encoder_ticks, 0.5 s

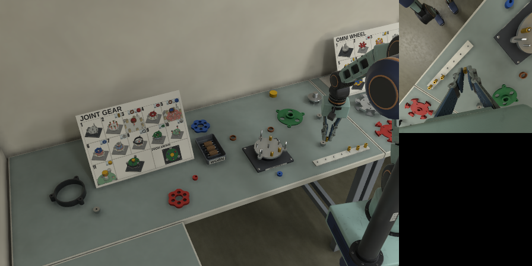R joints 14 36 15 106 -14 39 28, 513 -26 110, 1 -1 -100, 33 94 0, 12. Torso joints 395. Base. Camera -590 662 1224, 73 -11 -67, -16 -99 -2
2211,2462,2215,3254,1884,2490,2369,12,395,0,0,2048

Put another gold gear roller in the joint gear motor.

2054,2515,2242,3133,1865,2568,2487,1,395,0,0,2048
